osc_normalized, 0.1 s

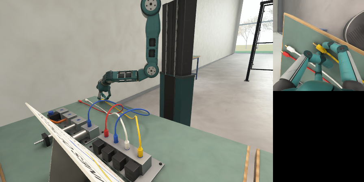R 345 -280 20, 10 -37 -93, -25 89 -38, 32, tips 0 29 106, 19 11 152, -19 11 152. Base. Camera 540 733 387, -41 -86 -30, -89 44 -4

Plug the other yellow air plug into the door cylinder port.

[0.000, 0.000, 0.000, 0.000, 0.000, 0.000, 0.90, 0.000, 0.000, 0.000, -0.025, -0.011, -0.006, 0.025, -0.014, -0.006, 0.000, 0.000, 0.000]
